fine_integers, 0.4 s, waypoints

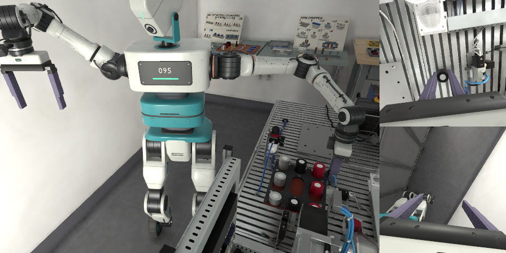R 386 -356 363, 0 0 -100, 0 -100 0, 128. L 268 638 23, 0 0 -100, 95 -32 0, 33. Base. Camera 1064 218 716, -84 -12 -52, -12 99 -4
38575,-35560,36287,-31412,0,2,12800,26814,63775,2317,-25498,-18312,51,3348,0,0,0

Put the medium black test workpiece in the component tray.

38576,-35553,36288,-31413,1,3,12800,27631,62971,9934,-25507,-18318,15,2366,-4,3,4
